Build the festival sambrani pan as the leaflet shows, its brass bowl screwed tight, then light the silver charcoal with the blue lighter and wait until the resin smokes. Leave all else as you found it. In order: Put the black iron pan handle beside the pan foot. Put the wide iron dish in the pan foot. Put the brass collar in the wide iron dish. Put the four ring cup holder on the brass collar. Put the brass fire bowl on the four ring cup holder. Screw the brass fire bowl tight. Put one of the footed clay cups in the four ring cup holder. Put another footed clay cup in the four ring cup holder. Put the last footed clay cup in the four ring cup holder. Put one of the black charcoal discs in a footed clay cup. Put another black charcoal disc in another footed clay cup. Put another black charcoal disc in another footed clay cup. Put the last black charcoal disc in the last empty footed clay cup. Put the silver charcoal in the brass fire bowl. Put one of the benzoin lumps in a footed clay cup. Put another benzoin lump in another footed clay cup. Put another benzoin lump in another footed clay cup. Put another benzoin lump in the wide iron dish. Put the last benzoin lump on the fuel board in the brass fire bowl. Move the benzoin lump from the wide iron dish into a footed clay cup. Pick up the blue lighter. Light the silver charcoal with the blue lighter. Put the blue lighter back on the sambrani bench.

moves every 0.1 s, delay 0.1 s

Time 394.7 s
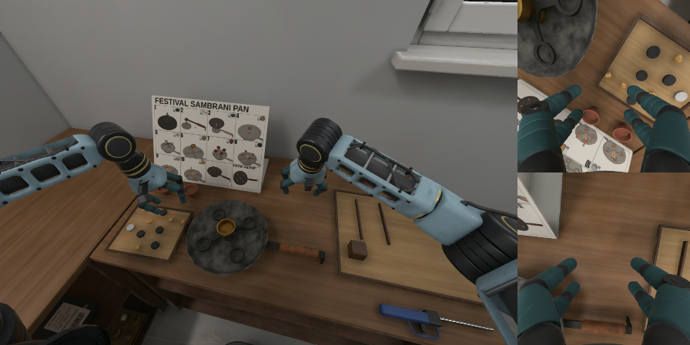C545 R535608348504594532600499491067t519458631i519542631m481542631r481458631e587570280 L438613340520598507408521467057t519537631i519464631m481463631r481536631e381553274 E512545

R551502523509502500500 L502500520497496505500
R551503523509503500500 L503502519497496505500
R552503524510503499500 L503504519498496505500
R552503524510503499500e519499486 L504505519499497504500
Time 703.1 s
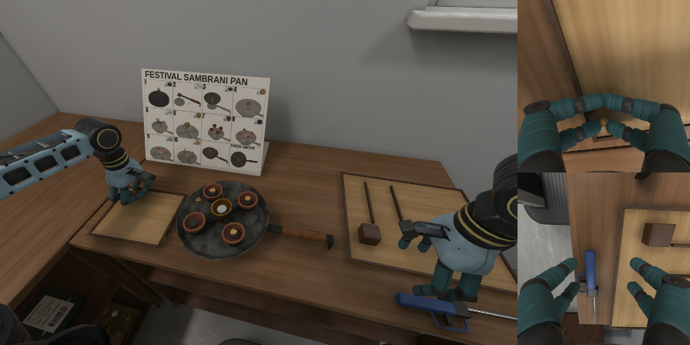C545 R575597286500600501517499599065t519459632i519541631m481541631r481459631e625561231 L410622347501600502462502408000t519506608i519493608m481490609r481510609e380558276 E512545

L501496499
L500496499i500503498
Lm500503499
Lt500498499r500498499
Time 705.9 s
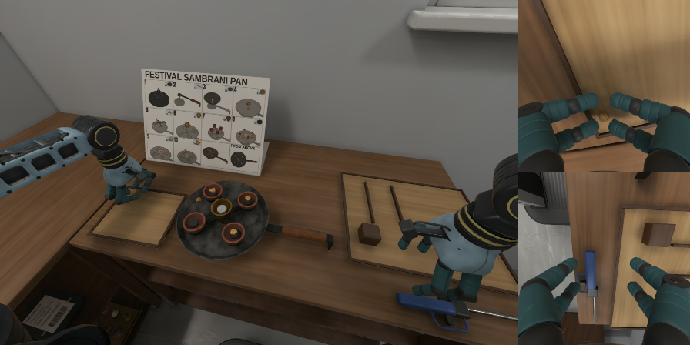C545 R575597286500600501517499599065t519459632i519541631m481541631r481459631e625561231 L409620347501600501452502412014t519515609i519486609m481485609r481515609e380558275 E512545

L499498497500517500500i500498500r500502500
L498498497500516500500
L499498497500514500500
L499498498500511500500
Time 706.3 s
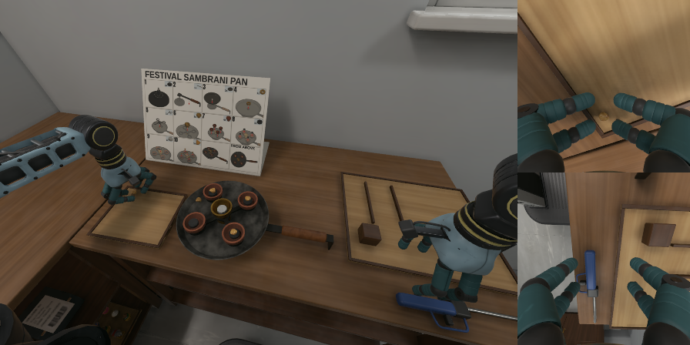C545 R575597286500600501517499599065t519459632i519541631m481541631r481459631e625561231 L409620346501600501436502423019t519518609i519483609m481483609r481518609e380558275 E512545

L499498498500508500500
L499499499500506500500
hold
L500499499
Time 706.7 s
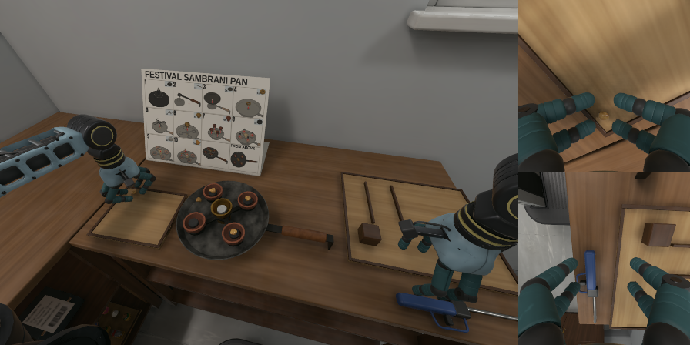C545 R575597286500600501517499599065t519459632i519541631m481541631r481459631e625561231 L409619345501600501429502430019t519518609i519483609m481483609r481518609e380558274 E512545

hold
hold
L500500499
L500502499
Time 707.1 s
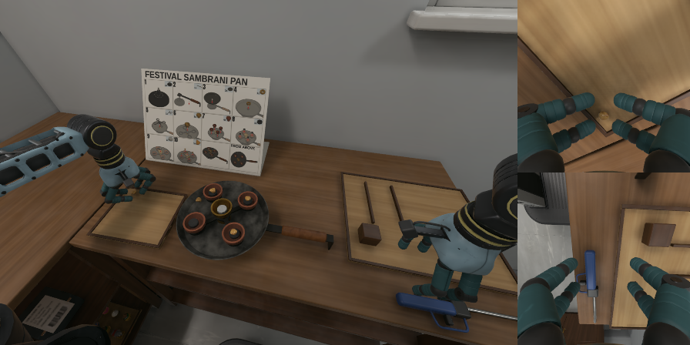C545 R575597286500600501517499599065t519459632i519541631m481541631r481459631e625561231 L409619345501600501428502430019t519518609i519483609m481483609r481518609e380558274 E512545

L500503499
L500504499
L500505499
L500506498
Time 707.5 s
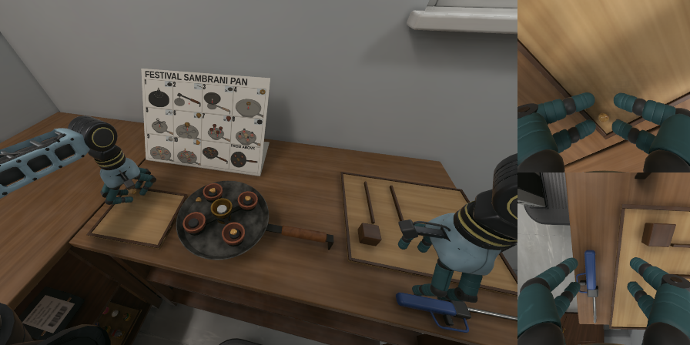C545 R575597286500600501517499599065t519459632i519541631m481541631r481459631e625561231 L409621345501600501428502430019t519518609i519483609m481483609r481518609e380558274 E512545

L500505498
L500504499
hold
L500501499
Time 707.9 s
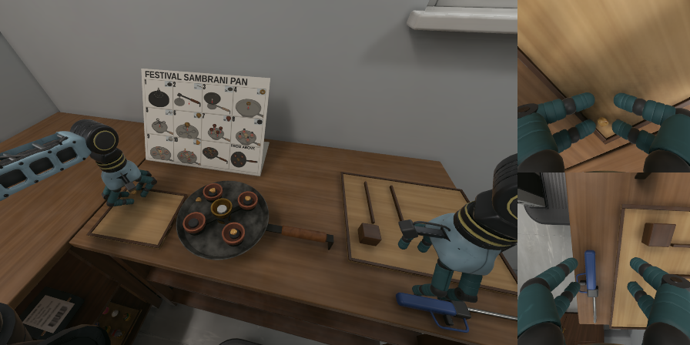C545 R575597286500600501517499599065t519459632i519541631m481541631r481459631e625561231 L409623345501600501428502430019t519518609i519483609m481483609r481518609e380558274 E512545

hold
hold
hold
hold
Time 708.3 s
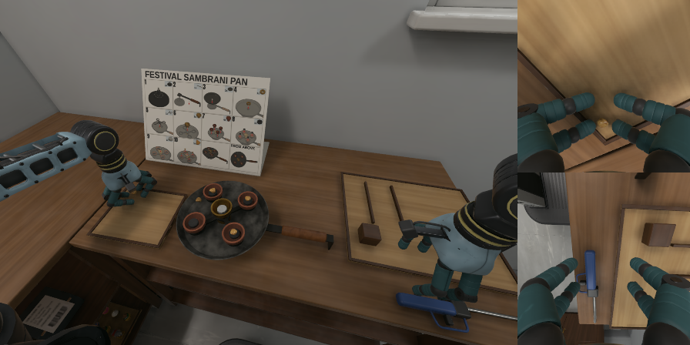C545 R575597286500600501517499599065t519459632i519541631m481541631r481459631e625561231 L409623345501600501428502430019t519518609i519483609m481483609r481518609e380558274 E512545

L501500500
L501501499
hold
L500502499
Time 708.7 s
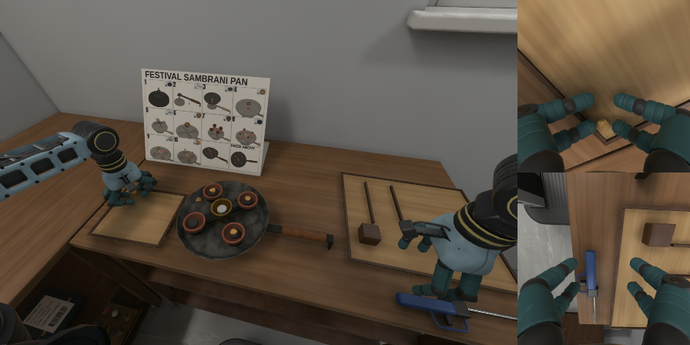C545 R575597286500600501517499599065t519459632i519541631m481541631r481459631e625561231 L409623345501600501428502430019t519518609i519483609m481483609r481518609e380558274 E512545

Lm500499501
hold
hold
Lm500498502
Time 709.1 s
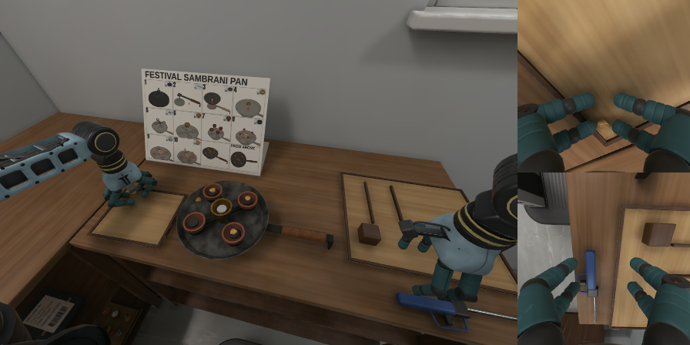C545 R575597286500600501517499599065t519459632i519541631m481541631r481459631e625561231 L409623345501600501428502430019t519518609i519483609m481484608r481518609e380558275 E512545

hold
hold
Lm500497502
hold
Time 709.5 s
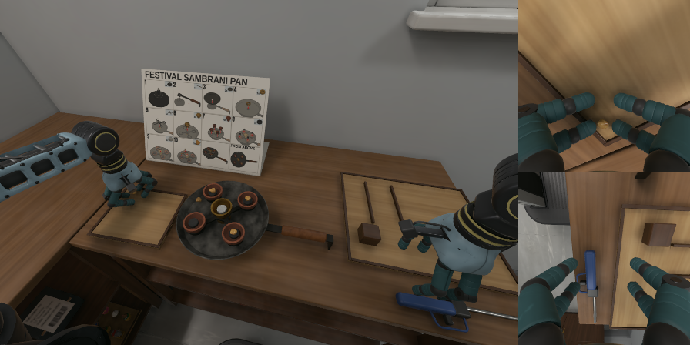C545 R575597286500600501517499599065t519459632i519541631m481541631r481459631e625561231 L409623345501600501428502430019t519518609i519483609m481483608r481518609e379558275 E512545

Lm500497503
Lm500497503
hold
Lm500496503
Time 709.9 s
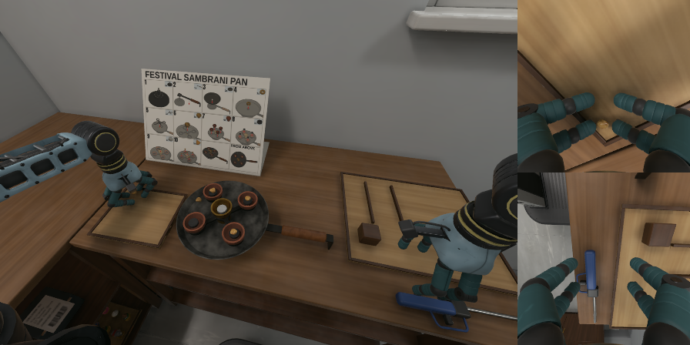C545 R575597286500600501517499599065t519459632i519541631m481541631r481459631e625561231 L409623345501600501428502430019t519518609i519483609m481483608r481518609e379558275 E512545

Lt500495500i500505500m500504501r500495500
hold
Lt500495500i500505500m500504501r500495500
Lt500495500i500505500m500504501r500495500
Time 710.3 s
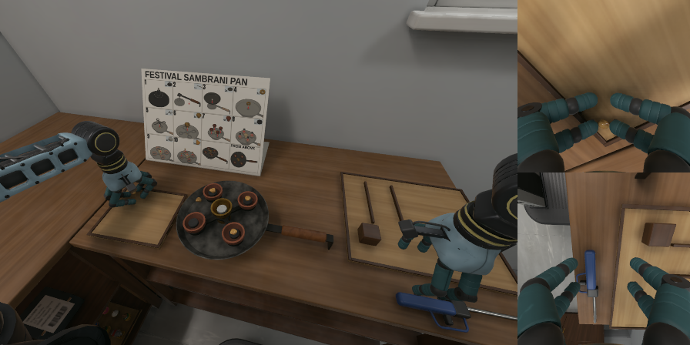C545 R575597286500600501517499599065t519459632i519541631m481541631r481459631e625561231 L409623345501600501428502430011t519514609i519486609m481487608r481514609e379558275 E512545

Lt500495500i500505500m500499501r500500499
Lt500495500i500505500m500499500r500501500
Lt500495500i500505500
Lt500499500i500501500m500501500r500499500
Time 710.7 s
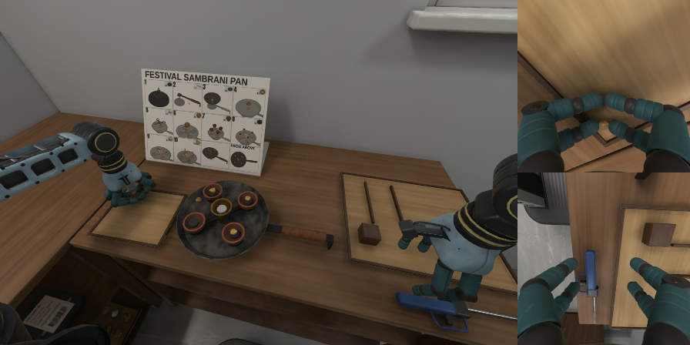C545 R575597286500600501517499599065t519459632i519541631m481541631r481459631e625561231 L409623345501600501428502430000t519507609i519492609m481487609r481514609e380558275 E512545

Lt500500499i500501498m500503499r500497498
Li500501498
L500501499t500499499i500502498m500504499r500496498
Li500502499r500496499
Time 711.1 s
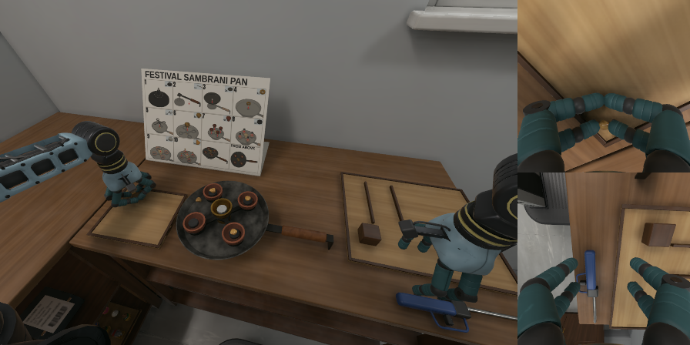C545 R575597286500600501517499599065t519459632i519541631m481541631r481459631e625561231 L409623345501600501428502430000t519507608i519493608m481488609r481513609e380558274 E512545

Lm500503499
hold
hold
hold
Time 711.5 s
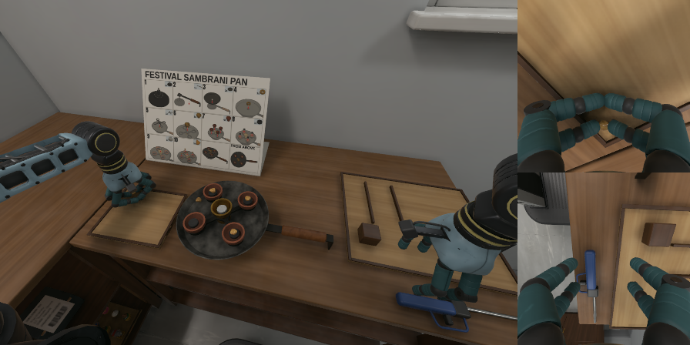C545 R575597286500600501517499599065t519459632i519541631m481541631r481459631e625561231 L409624345501600501428502430000t519507608i519493608m481488609r481513609e380558275 E512545

hold
hold
L500501499
hold
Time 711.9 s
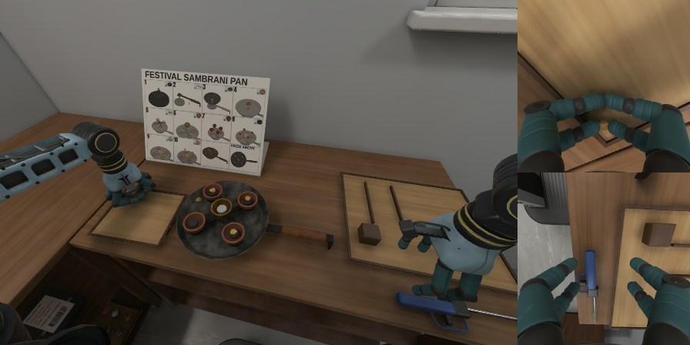C545 R575597286500600501517499599065t519459632i519541631m481541631r481459631e625561231 L409624345501600501428502430000t519507608i519493608m481488609r481513609e380558275 E512545

hold
hold
hold
hold
